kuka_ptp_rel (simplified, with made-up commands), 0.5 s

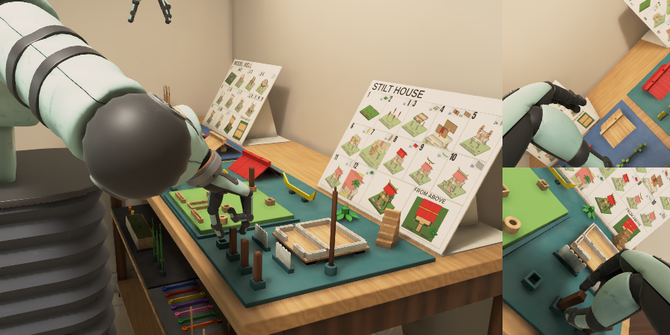R joints 30 67 -60 138 42 -89 107, 351 -219 63, 0 0 -100, 100 0 0, 15, tips 12 20 105, 13 59 106, 5 36 62. L joints -12 98 47 115 125 -99 58, 375 416 410, 0 0 -100, -100 0 0, 81, tips 13 10 103, 18 -89 104, 3 -90 105. Torso joints 302. Base. Camera 77 -902 388, 40 87 -28, 91 -41 0

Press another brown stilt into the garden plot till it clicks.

R: PTP_REL {A1 0.12, A2 -0.65, A3 -0.18, A4 -0.66, A5 -0.21, A6 0.03, A7 -0.16}
R: GRIP(12.2)
R: SET_thumb({thumb_x -0.1, thumb_y 2.4, thumb_z 0.0})
R: SET_index({index_x 0.1, index_y -2.8, index_z 0.1})
